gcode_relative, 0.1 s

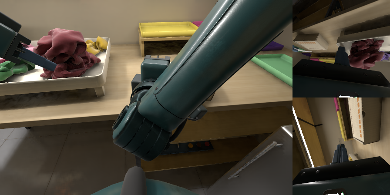R 411 -66 176, 95 -28 -9, -9 0 -100, 0. L 408 206 194, 52 -33 -79, 53 85 0, 0. Base. Head -4 42. Camera 113 -6 342, 74 -5 -67, -7 -100 0

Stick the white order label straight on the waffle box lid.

T1 G91 G1 X0.0 Y0.0 Z0.0 A0.0 B0.0 C0.0 S0.2
M100 (base) 0.3 -11.0 0.0
